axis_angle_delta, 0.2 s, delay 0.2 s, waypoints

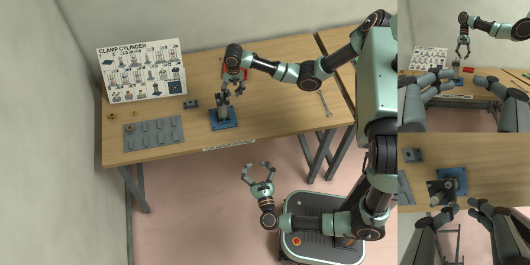R 564 -254 1066, 0 0 -100, -94 -34 0, 14, tips 0 -16 145, 12 15 147, -12 15 147. L 422 95 1080, 37 -92 11, -93 -37 0, 29, tips 0 24 129, 12 -23 131, -12 -23 131. Base. Camera 395 754 2317, 19 -52 -84, -97 -21 -9

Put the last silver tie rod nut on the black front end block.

right position: -4.2 -5.7 0.4; rotation: 0.00 0.00 1.00 23.2; gripper: 1.5; thumb: 0.0 0.0 0.1; index: 0.0 0.1 0.0; middle: 0.0 0.0 0.0
left position: 0.0 -0.1 0.0; rotation: 0.78 -0.55 0.29 0.1; gripper: 2.9; thumb: 0.0 0.1 0.0; index: 0.0 0.0 0.0; middle: 0.0 0.0 0.0
base: 0.0 0.0 0.0
